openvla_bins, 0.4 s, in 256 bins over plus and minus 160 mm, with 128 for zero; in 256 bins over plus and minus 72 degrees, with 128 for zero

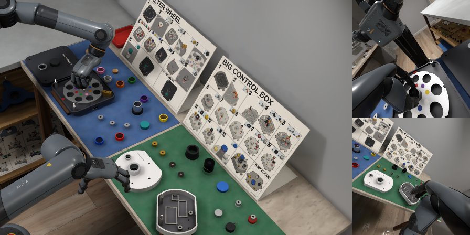R -204 187 1349, -8 70 71, 93 -20 30, 96, tips 17 -13 122, 29 106 123, 6 107 125, -18 107 121. L -355 -126 1854, -8 70 71, 63 -52 58, 9, tips 16 -28 123, 25 -63 124, 6 -45 64, -14 -43 57. Base. Camera 2180, 8 -70 -71

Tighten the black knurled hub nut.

128 128 128 128 128 128 255 128 128 128 128 128 128 128 128 128 128 128 128 127 128 128 126 138 138 0 128 128 128 128 128 128 128 128 128 128 128 128 128 128 128
